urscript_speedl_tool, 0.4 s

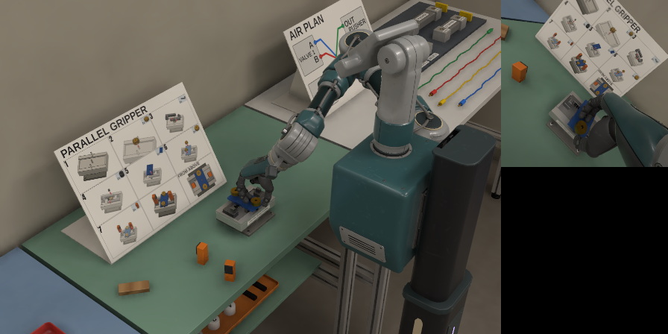R 9 1086 1365, 1 100 1, -89 1 46, 32, tips 14 22 124, 24 69 125, 6 70 126, -10 42 59, -22 41 53. Base. Camera 1162, 0 59 81, 100 0 0

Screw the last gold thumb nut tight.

speedl(in_tool([-0.001, -0.004, 0.001, 0.00, 0.00, -1.57]), a=5)
rq_move(166)
set_thumb([0.000, 0.000, 0.000])
set_index([0.000, 0.003, 0.000])
set_middle([0.000, 0.000, 0.000])
set_ring([0.000, -0.001, 0.008])
set_little([-0.001, 0.000, 0.006])
set_base([0.000, 0.000, 0.000])
